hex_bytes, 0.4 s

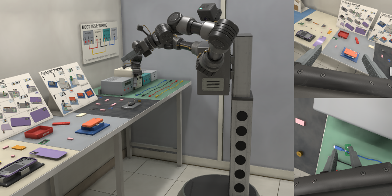R -106 526 2474, -8 98 -18, -14 17 97, 30. L -102 212 1614, -85 53 6, 14 10 99, 110. Base. Camera 1396, -1 24 97, 100 3 0

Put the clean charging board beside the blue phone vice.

7CB84A8C36116FF97FB9F800800800800800800000800800800
